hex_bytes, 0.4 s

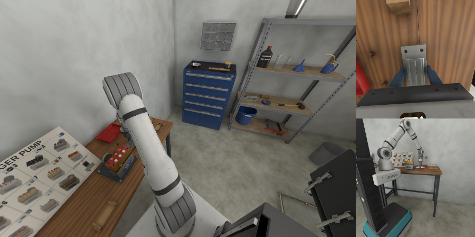R -318 663 544, 0 100 0, 94 0 -34, 56. Base. Head -51 40. Camera 1496, 0 65 76, 100 0 0

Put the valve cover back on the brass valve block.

6326DA3C6800800800953800800800800800
